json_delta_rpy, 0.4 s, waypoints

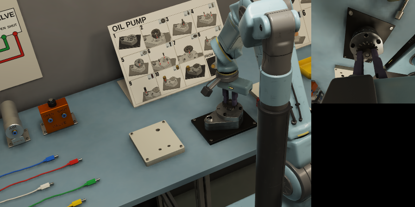R 448 -28 90, 0 0 -100, -87 -49 0, 18. Camera -518 540 972, 75 -25 -61, -40 -91 -12

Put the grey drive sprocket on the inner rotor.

{"arm": {"position": {"x": -0.1, "y": 0.2, "z": -1.5}, "grip": 0.39}}
